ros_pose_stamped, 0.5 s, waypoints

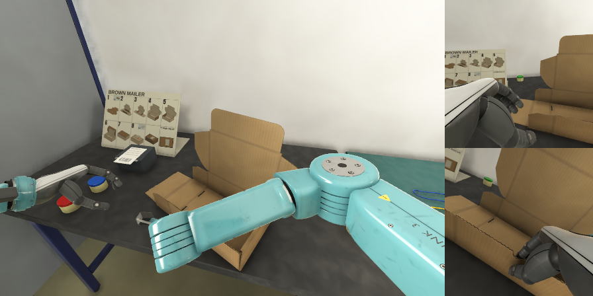R 482 12 869, 21 15 -96, 72 -69 5, 0, tips 15 41 124, 18 52 124, 5 53 125. L 542 237 974, 5 -69 -73, -98 12 -18, 46, tips 14 -16 124, 21 -78 126, 4 -77 125. Base. Head -6 31. Camera 190 -9 1307, 85 -9 -52, -11 -99 0
right_pose: {position: {x: 0.4825, y: 0.0125, z: 0.8692}, orientation: {x: -0.910, y: -0.393, z: -0.130, w: 0.027}}
right_gripper: {position: 0.0000}
right_thumb: {thumb_x: 0.0148, thumb_y: 0.0407, thumb_z: 0.1237}
right_index: {index_x: 0.0180, index_y: 0.0524, index_z: 0.1244}
right_middle: {middle_x: 0.0049, middle_y: 0.0530, middle_z: 0.1251}
left_pose: {position: {x: 0.5416, y: 0.2369, z: 0.9739}, orientation: {x: 0.591, y: -0.717, z: 0.301, w: 0.215}}
left_gripper: {position: 0.0462}
left_thumb: {thumb_x: 0.0145, thumb_y: -0.0164, thumb_z: 0.1243}
left_index: {index_x: 0.0210, index_y: -0.0779, index_z: 0.1257}
left_middle: {middle_x: 0.0039, middle_y: -0.0773, middle_z: 0.1252}
base: {forward: 0.0000, left: 0.0000, turn_left: 0.000}
head: {pan: -0.107, tilt: 0.548}

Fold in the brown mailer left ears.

right_pose: {position: {x: 0.4706, y: -0.0067, z: 0.8714}, orientation: {x: -0.838, y: -0.530, z: -0.125, w: 0.047}}
right_thumb: {thumb_x: 0.0195, thumb_y: 0.0698, thumb_z: 0.1091}
right_index: {index_x: 0.0199, index_y: 0.0342, index_z: 0.1152}
right_middle: {middle_x: 0.0049, middle_y: 0.0426, middle_z: 0.1195}
left_pose: {position: {x: 0.5416, y: 0.2367, z: 0.9739}, orientation: {x: 0.591, y: -0.717, z: 0.301, w: 0.215}}
left_gripper: {position: 0.0461}
left_thumb: {thumb_x: 0.0146, thumb_y: -0.0162, thumb_z: 0.1244}
left_index: {index_x: 0.0210, index_y: -0.0780, index_z: 0.1257}
left_middle: {middle_x: 0.0039, middle_y: -0.0772, middle_z: 0.1259}
base: {forward: 0.0001, left: 0.0003, turn_left: 0.000}
